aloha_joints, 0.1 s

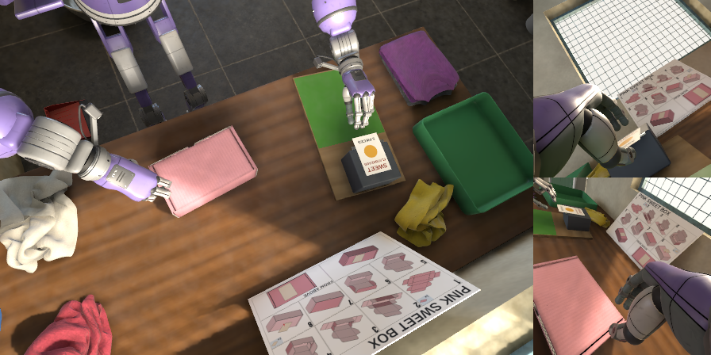R joints 142 49 -114 97 104 -42 16, 577 -133 177, -9 15 -98, 85 53 0, 30, tips 15 24 124, 24 69 125, 6 69 125, -10 41 66. L joints 83 73 -76 80 58 23 24, 641 405 114, 75 -23 -63, -60 17 -78, 35, tips 15 -22 124, 23 -72 125, 6 -72 125, -10 -40 66. Torso joints 374. Base. Camera 823 -44 843, -20 20 -96, 47 88 8
[1.447, 1.281, -1.320, 1.399, 1.010, 0.407, 0.411, 0.36, 0.015, -0.022, 0.124, 0.023, -0.072, 0.125, 0.006, -0.072, 0.125, -0.010, -0.040, 0.066, 2.471, 0.852, -1.992, 1.697, 1.807, -0.739, 0.272, 0.31, 0.015, 0.024, 0.124, 0.024, 0.069, 0.125, 0.006, 0.069, 0.125, -0.010, 0.041, 0.066, 0.374, 0.000, 0.000, 0.000]

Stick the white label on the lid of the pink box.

[1.402, 1.343, -1.283, 1.445, 1.102, 0.353, 0.335, 0.36, 0.015, -0.022, 0.124, 0.023, -0.072, 0.125, 0.006, -0.072, 0.125, -0.010, -0.040, 0.066, 2.470, 0.851, -1.992, 1.696, 1.807, -0.739, 0.273, 0.31, 0.015, 0.024, 0.124, 0.024, 0.069, 0.125, 0.006, 0.069, 0.125, -0.010, 0.041, 0.066, 0.375, 0.000, 0.000, 0.000]
